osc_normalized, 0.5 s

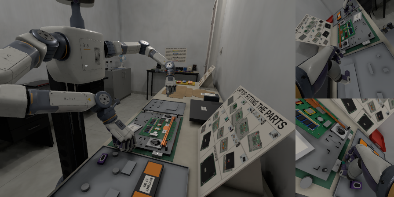R 437 -220 -4, -7 0 -100, 100 2 -7, 10, tips 17 29 106, 18 65 108, 6 43 74, -10 40 66, -21 39 60. L 495 323 91, 0 0 -100, -27 96 0, 34, tips 15 -13 109, 15 -80 110, 6 -44 75, -10 -40 66, -21 -39 60. Base. Camera 693 -665 380, -32 90 -30, 94 34 3

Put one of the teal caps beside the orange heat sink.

[0.003, 0.005, -0.022, 0.000, 0.000, 0.000, 0.78, 0.000, 0.000, 0.000, 0.000, 0.000, 0.000, 0.000, 0.000, 0.000, 0.000, 0.000, 0.000, 0.000, 0.000, 0.000, 0.000, 0.000, 0.000, 0.000, 0.000, 0.000, 0.30, 0.000, 0.000, 0.000, 0.000, 0.000, 0.000, 0.000, 0.000, 0.000, 0.000, 0.000, 0.000, 0.000, 0.000, 0.000, 0.000, 0.000, 0.000]
